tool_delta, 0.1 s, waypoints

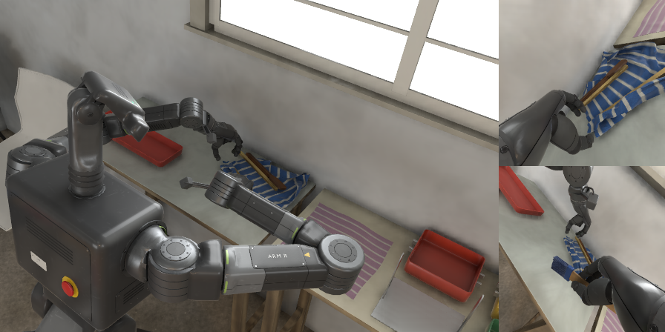R 14 883 896, 8 98 16, 22 -17 96, 0, tips 30 49 121, 24 60 127, 5 46 123, -10 43 56, -22 42 51. L -12 918 1156, 4 100 8, -89 7 -46, 44, tips 15 -18 124, 24 -76 125, 6 -77 126, -10 -40 66, -21 -39 60. Base. Camera 1757, 4 64 77, 100 -7 0

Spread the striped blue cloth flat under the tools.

R500500500500500498500t491528483i493470486m500496498r500499502l500499501 L499499502497502489501t500500500i500500500m500500500r500500500l501500499 B500500499
